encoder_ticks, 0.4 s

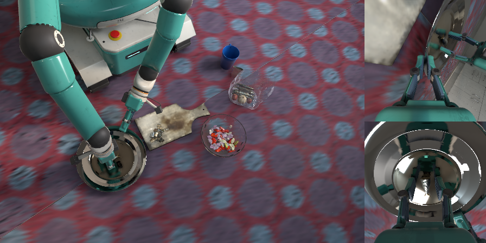R joints 23 81 67 -40 29 108, 533 -317 24, 0 0 -100, -99 11 0, 42. L joints -19 105 79 151 38 -102, 456 -205 34, 36 -69 -63, 40 -49 77, 6. Torso joints 6. Camera 886 -361 1052, -29 32 -90, 57 82 10
2315,2975,2813,1593,2379,3273,42,1830,3240,2948,3767,2476,887,6,6

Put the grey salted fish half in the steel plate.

2300,2873,2923,1585,2377,3297,42,1827,3240,2947,3776,2472,889,26,6
